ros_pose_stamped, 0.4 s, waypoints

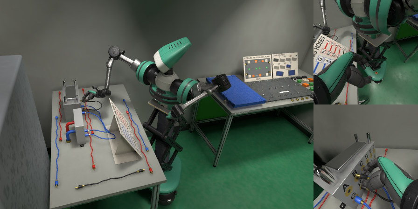R 415 -537 990, 68 -34 -65, -38 -92 8, 13, tips 13 31 124, 23 57 125, 6 60 126, -10 43 56, -22 42 51. L 253 291 1143, -35 20 -92, 32 94 9, 29, tips 15 -25 124, 24 -69 125, 7 -68 125, -10 -40 66, -21 -39 60. Base. Camera 1307 917 2093, -65 -51 -56, -65 76 8
right_pose: {position: {x: 0.4152, y: -0.5366, z: 0.9903}, orientation: {x: 0.895, y: -0.160, z: 0.400, w: 0.116}}
right_gripper: {position: 0.0127}
right_thumb: {thumb_x: 0.0132, thumb_y: 0.0313, thumb_z: 0.1240}
right_index: {index_x: 0.0233, index_y: 0.0574, index_z: 0.1255}
right_middle: {middle_x: 0.0062, middle_y: 0.0605, middle_z: 0.1257}
right_ring: {ring_x: -0.0101, ring_y: 0.0433, ring_z: 0.0557}
right_little: {little_x: -0.0219, little_y: 0.0418, little_z: 0.0511}
left_pose: {position: {x: 0.2532, y: 0.2909, z: 1.1428}, orientation: {x: -0.153, y: -0.967, z: -0.075, w: 0.192}}
left_gripper: {position: 0.0288}
left_thumb: {thumb_x: 0.0152, thumb_y: -0.0249, thumb_z: 0.1242}
left_index: {index_x: 0.0241, index_y: -0.0688, index_z: 0.1248}
left_middle: {middle_x: 0.0065, middle_y: -0.0684, middle_z: 0.1253}
left_ring: {ring_x: -0.0099, ring_y: -0.0401, ring_z: 0.0662}
left_little: {little_x: -0.0212, little_y: -0.0389, little_z: 0.0599}
base: {forward: 0.0000, left: 0.0000, turn_left: 0.000}

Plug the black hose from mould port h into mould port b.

right_pose: {position: {x: 0.4096, y: -0.5326, z: 0.9907}, orientation: {x: 0.895, y: -0.161, z: 0.400, w: 0.116}}
right_gripper: {position: 0.0000}
right_thumb: {thumb_x: 0.0184, thumb_y: 0.0504, thumb_z: 0.1180}
right_index: {index_x: 0.0221, index_y: 0.0480, index_z: 0.1219}
right_middle: {middle_x: 0.0060, middle_y: 0.0520, middle_z: 0.1223}
right_ring: {ring_x: -0.0102, ring_y: 0.0435, ring_z: 0.0555}
right_little: {little_x: -0.0215, little_y: 0.0418, little_z: 0.0511}
left_pose: {position: {x: 0.2536, y: 0.2905, z: 1.1428}, orientation: {x: -0.153, y: -0.967, z: -0.075, w: 0.192}}
left_gripper: {position: 0.0292}
left_thumb: {thumb_x: 0.0152, thumb_y: -0.0247, thumb_z: 0.1242}
left_index: {index_x: 0.0243, index_y: -0.0686, index_z: 0.1249}
left_middle: {middle_x: 0.0065, middle_y: -0.0691, middle_z: 0.1254}
left_ring: {ring_x: -0.0100, ring_y: -0.0401, ring_z: 0.0663}
left_little: {little_x: -0.0210, little_y: -0.0395, little_z: 0.0593}
base: {forward: 0.0000, left: -0.0002, turn_left: 0.000}
